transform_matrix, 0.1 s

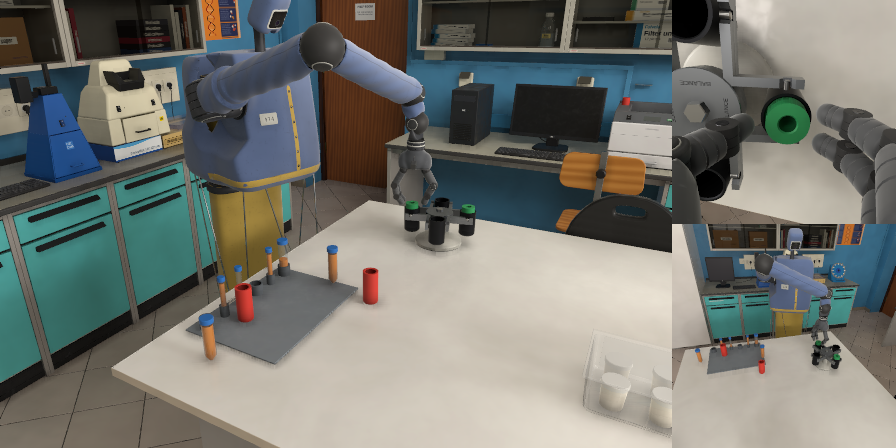R 591 238 1056, -1 -1 -100, -83 -56 1, 55, tips 0 -39 176, 15 39 178, -15 39 178. Base. Camera 1724 -1063 1666, -71 59 -38, 65 76 -2
matrix: 0.561 -0.828 -0.006 0.591 -0.828 -0.561 -0.009 0.238 0.004 0.010 -1.000 1.056; gripper: 0.055; thumb: 0.000 -0.039 0.176; index: 0.015 0.039 0.178; middle: -0.015 0.039 0.178
base: 0.000 0.000 0.000

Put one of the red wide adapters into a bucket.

matrix: 0.561 -0.828 -0.007 0.602 -0.828 -0.561 -0.009 0.213 0.004 0.011 -1.000 1.078; gripper: 0.061; thumb: 0.000 -0.044 0.176; index: 0.015 0.043 0.178; middle: -0.015 0.044 0.178
